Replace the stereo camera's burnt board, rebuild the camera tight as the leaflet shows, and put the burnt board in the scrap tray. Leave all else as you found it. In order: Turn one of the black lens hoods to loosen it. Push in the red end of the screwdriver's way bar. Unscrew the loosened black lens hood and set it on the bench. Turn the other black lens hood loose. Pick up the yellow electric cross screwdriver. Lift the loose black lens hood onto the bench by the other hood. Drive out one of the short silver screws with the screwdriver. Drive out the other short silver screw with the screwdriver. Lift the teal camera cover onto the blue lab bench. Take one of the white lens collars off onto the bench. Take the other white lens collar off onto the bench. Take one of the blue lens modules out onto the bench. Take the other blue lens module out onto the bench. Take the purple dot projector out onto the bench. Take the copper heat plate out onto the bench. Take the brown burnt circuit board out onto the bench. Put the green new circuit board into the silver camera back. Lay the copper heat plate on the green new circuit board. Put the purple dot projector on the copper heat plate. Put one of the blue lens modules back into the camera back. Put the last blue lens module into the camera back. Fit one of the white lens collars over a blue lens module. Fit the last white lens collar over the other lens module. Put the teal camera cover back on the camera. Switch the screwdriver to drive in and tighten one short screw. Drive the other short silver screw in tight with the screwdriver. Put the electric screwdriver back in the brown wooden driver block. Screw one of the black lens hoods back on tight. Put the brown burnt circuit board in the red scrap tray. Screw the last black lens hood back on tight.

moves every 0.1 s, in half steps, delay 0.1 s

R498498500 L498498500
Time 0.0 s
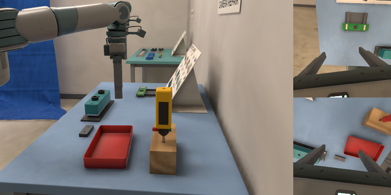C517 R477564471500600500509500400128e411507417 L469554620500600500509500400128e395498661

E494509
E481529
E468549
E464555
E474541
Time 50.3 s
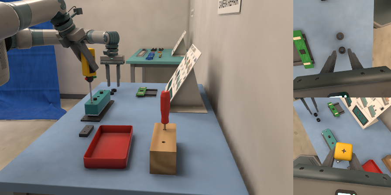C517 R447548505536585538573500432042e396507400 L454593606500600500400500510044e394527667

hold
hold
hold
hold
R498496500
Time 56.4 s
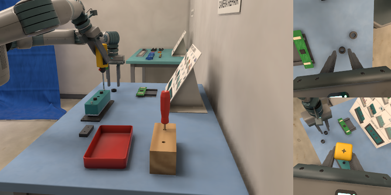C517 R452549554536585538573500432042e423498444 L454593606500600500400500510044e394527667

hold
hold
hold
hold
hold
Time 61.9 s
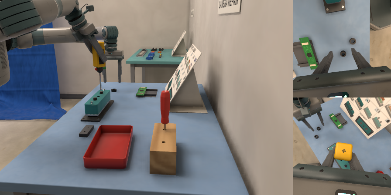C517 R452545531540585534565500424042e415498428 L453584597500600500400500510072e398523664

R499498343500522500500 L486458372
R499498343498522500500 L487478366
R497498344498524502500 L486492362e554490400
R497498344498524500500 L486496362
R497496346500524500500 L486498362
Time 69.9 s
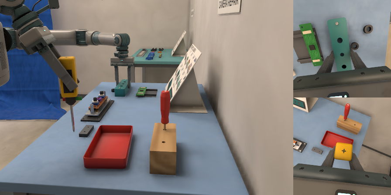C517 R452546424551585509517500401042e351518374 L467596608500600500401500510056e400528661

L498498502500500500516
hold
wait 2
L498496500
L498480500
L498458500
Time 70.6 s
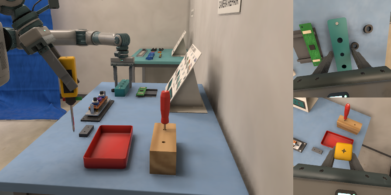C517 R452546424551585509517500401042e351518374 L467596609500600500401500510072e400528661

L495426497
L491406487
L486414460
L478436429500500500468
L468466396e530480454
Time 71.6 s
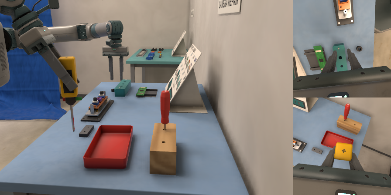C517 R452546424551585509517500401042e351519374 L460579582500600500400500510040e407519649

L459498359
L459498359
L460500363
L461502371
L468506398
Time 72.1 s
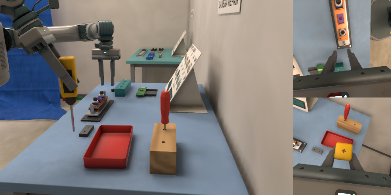C517 R452546424551585509517500401042e351518374 L452579554500600501400500510040e415519630

L476510427
L486508460
hold
L495500495
hold
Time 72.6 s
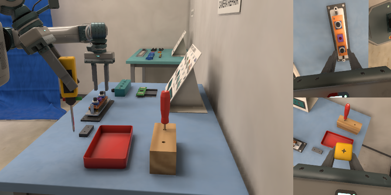C517 R452546424551585509517500401042e351518374 L448581539500600500400500510040e418520619

hold
hold
L498512502
L498526502e500508500
L498532502e500512500
L498528502e500512500
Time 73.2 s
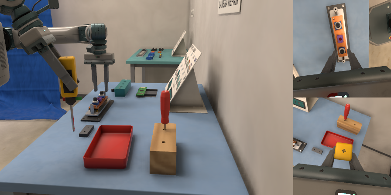C517 R452546424551585509517500401042e351518374 L448582539500600500400500510040e418521619

L496518503e502516498
Le500512500
hold
L498500502
hold
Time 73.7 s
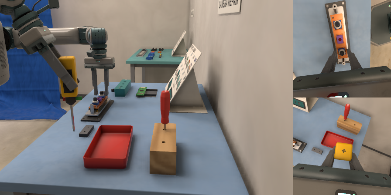C517 R452546424551585509517500401042e351518374 L448586539500600500400500510040e418523619

L498496500500500498460
hold
hold
L498498502
hold
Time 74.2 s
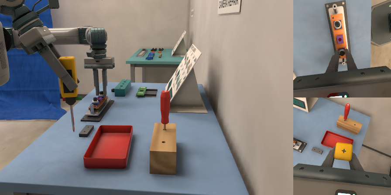C517 R452546424551585509517500401042e351518374 L448586539500600500400500510023e418523619

hold
L498480502
L498460502
L499434506
L503426514
L511446539
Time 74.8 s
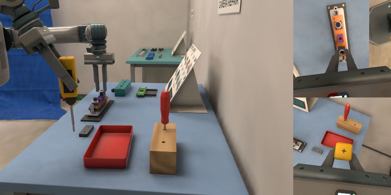C517 R452546424551585509517500401042e351518374 L448580539501600500400501510023e418520619

L522482565
L531528590
L537564601e482540568
L538586603e482548565
L534596595e479552561
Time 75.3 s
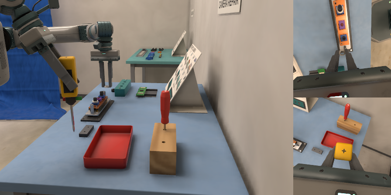C517 R452546424551585509517500401042e351518374 L454581553500600500400500510023e416520628

L527594576
L517584556
L510562531
L503544516
L501522506
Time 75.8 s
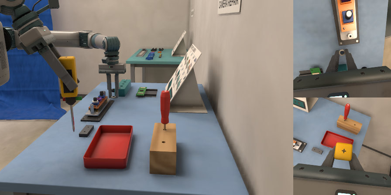C517 R452546424551585509517500401042e351518374 L459598566500600500400500510023e413529638

hold
hold
hold
L496498501500500500517
hold
hold
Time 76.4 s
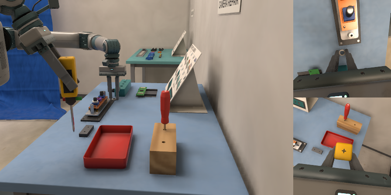C517 R452546424551585509517500401042e351518374 L459601566500600500400500510029e412531638

L498498502
L498494502
L498480502
L497458496
L492424481
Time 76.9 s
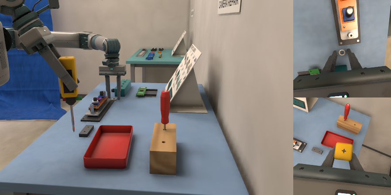C517 R452546424551585509517500401042e351518374 L459599566500600500400500510040e412531638

L486400460
L479396431e520438445
L474408403
L467438380
L464464366
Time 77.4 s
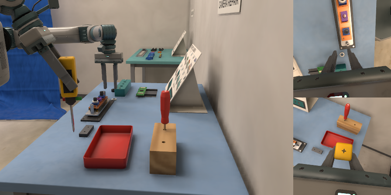C517 R452546424551585509517500401042e351518374 L455581552501600500400501510040e416520627

L461486361
L461494361
L462498363e516494379
L463502371
L470506396
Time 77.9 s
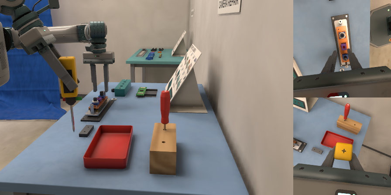C517 R452546424551585509517500401042e351518374 L449579526500600500400500510040e420519609

L478508427
L486508460
hold
hold
hold
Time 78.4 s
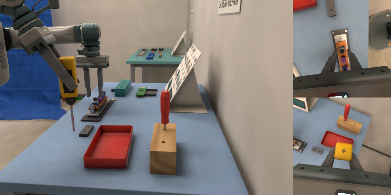C517 R452546424551585509517500401042e351518374 L445581514500600500400500510040e421519596

L498498500
hold
L498504502
L498518502
L499528504
L498530502
L498524502
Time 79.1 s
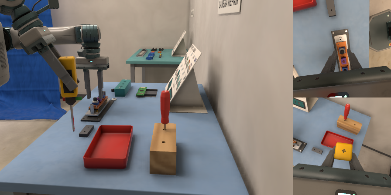C517 R452546424551585509517500401042e351518374 L446583514500600500400500510040e421520596

hold
hold
hold
L496498503500500500460
hold
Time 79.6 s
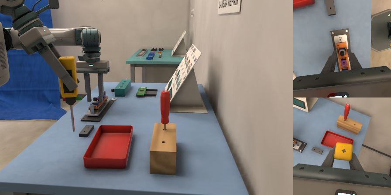C517 R452546424551585509517500401042e351518374 L446586514500600500400500510040e421522596

hold
hold
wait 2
L498478500
L498458500
L499434496
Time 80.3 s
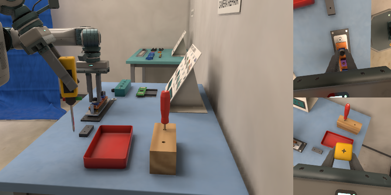C517 R452546424551585509517500401042e351518374 L446586514500600500400500510023e421522596

L501424485
L506444456e495462442
L511476427
L516524401
R498496500 L518558391
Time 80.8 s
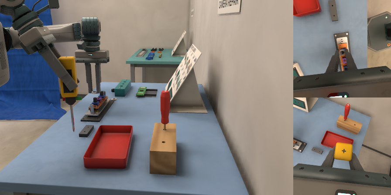C517 R452546424551585509517500401042e351518374 L447575509500600500400500510023e420515589

L516586393
L514600404
L511600429
L508590454
L504568477e488540468
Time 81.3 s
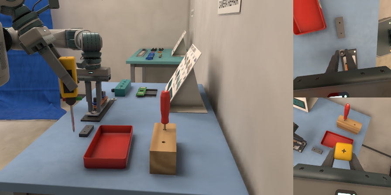C517 R452546424551585509517500401042e351518374 L450591488499600501400499510023e416524566

L500548492e493526483
hold
hold
hold
hold
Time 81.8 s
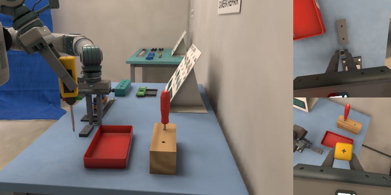C517 R452546424551585509517500401042e351518374 L451601485500600500400500510023e415530563

hold
L496498503500500500517
hold
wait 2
L498488502
L498470502
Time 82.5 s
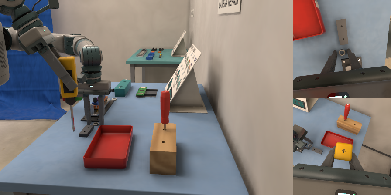C517 R452546424551585509517500401042e351518374 L451601485500600500400500510040e415530563

L496440513
L492408532
L487392559
L482392587e521440592
L478412608e521452612
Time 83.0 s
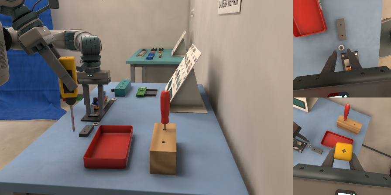C517 R452546424551585509517500401042e351518374 L450589489500600500400500510040e417523568

L476440623e518464625
L477468614
L481484593
L485494562
L490498534
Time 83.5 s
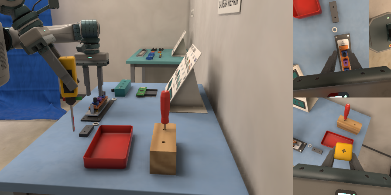C517 R452546424551585509517500401042e351518374 L446577510501600500400501510040e420516591

hold
hold
hold
hold
L497514505
L497530505500498500500
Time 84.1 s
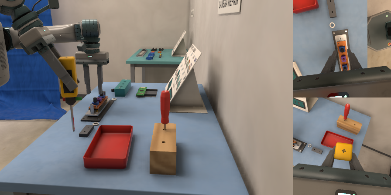C517 R452546424551585509517500401042e351518374 L446577514500600500400500510040e420517595

L497548505
L498556502
L498550502
L498538502
L498520502
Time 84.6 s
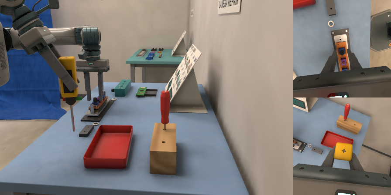C517 R452546424551585509517500401042e351518374 L446586514500600500400500509040e421522596

hold
hold
hold
L496498501500500500460
hold
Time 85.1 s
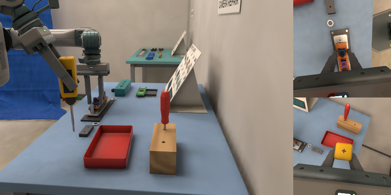C517 R452546424551585509517500401042e351518374 L446589514500600500400500509040e421524596

hold
hold
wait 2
L498482502
L498466500
L494446491
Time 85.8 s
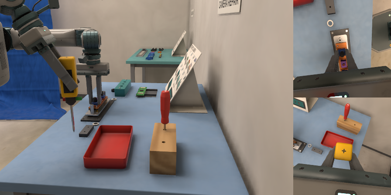C517 R452546424551585509517500401042e351518374 L446588514500600500400500509025e421524596

L490440478
L482452448e496468446
L473474422e493480422
L465506401500502500500e490498404
L463536393
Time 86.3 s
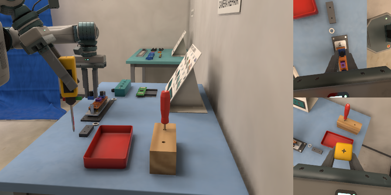C517 R452546424551585509517500401042e351518374 L443580505499600501400499509025e420518589

L467564400
L472580416
L479582443
L486574468
L491556485498500498500
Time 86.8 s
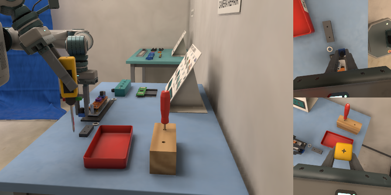C517 R452546424551585509517500401042e351518374 L437593488499600501400499510025e418525571

L495536495
L496520499
hold
hold
L498498502
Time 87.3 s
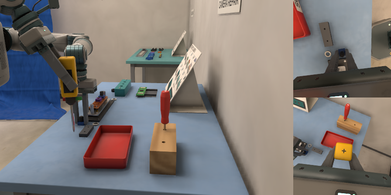C517 R452546424551585509517500401042e351518374 L437600487500600500400500510025e417530570

hold
hold
L498498502500500500515
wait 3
L498488502
L498472502
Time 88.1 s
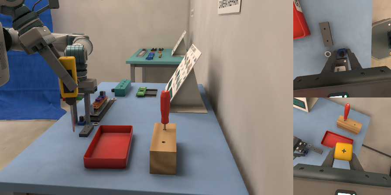C517 R452546424551585509517500401042e351518374 L437600487500600500400500510040e417530570

L498444502
Re500500500 L498410502e500444498
L501392516
L503392538
L511416569
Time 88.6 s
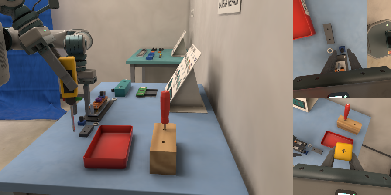C517 R452546424551585509517500401042e351518374 L437588487500600500400500510040e417523570

L519446600
L523474622
L525488634e511498624
L526496638e507502623
L526498640e501498622
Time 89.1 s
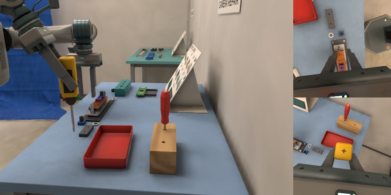C517 R452546424551585509517500401042e351518374 L441577505500600500400500510040e420517588

L524498638
L523498632
L520498614
L514498587
L508498555
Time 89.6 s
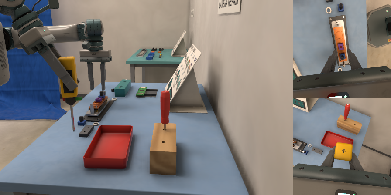C517 R452546424551585509517500401042e351518374 L447577534500600500400500510040e419518616

L504498530
hold
hold
L498498502
hold
